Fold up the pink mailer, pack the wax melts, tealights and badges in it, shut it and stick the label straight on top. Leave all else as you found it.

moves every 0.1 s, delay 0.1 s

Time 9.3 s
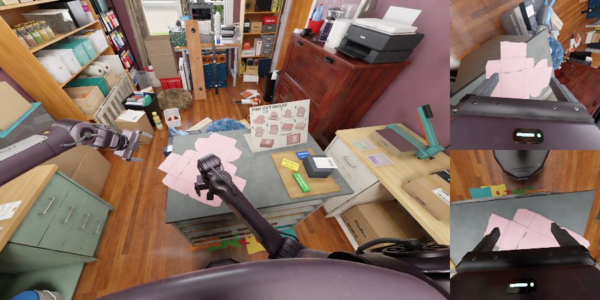C550 R488664323500600500401500484110e547626256 L407637366522583552533444576110e381558258 E491549

R491491508508497501500
R485487512511495501500
R479483514513493501500
R474480514516491502500
R468477512518490504500
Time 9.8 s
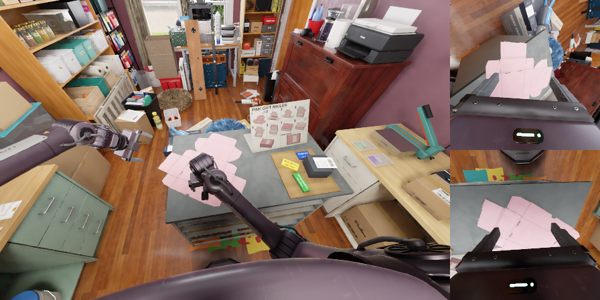C550 R480659329498599516403502476110e548625261 L407637366522583552532444576110e381558258 E491549

R462474509519487505500
R458473503520485506500
R455475494520482508500e505491525
R453478486518479508500e507488529
R453482476516474509500e509482533
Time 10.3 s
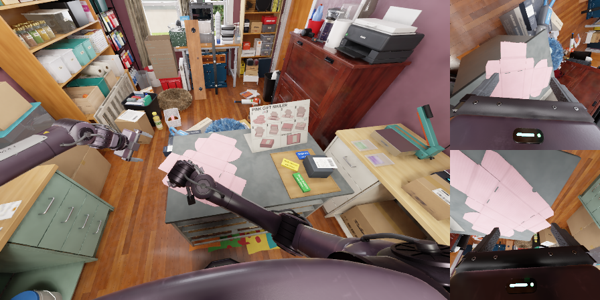C550 R459645332481586548411506454110e551620273 L407636366522583552533444576110e382558258 E491549

R461490471512473509500e513478534
R473498470507472508500e516474534
R486502472502473507500e517470534
R497502475497476505500e517466533
R505499477494478502500e513463531
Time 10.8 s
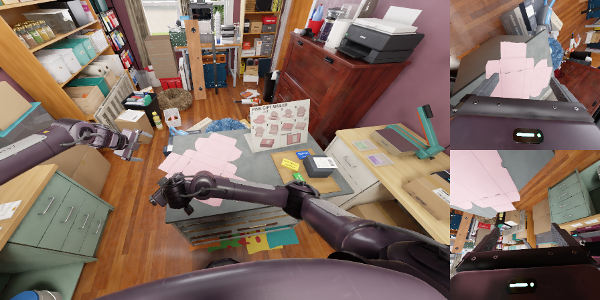C550 R440641316442570541447506415110e561602296 L407636366522583552533444576110e382558258 E491549

R509497477492481498500e508459529
R513497475492484495500e501457526
R515498473492487492500e494455524
R519503474494490488500e485455520 L501499498
R523506477497493484500e480455517
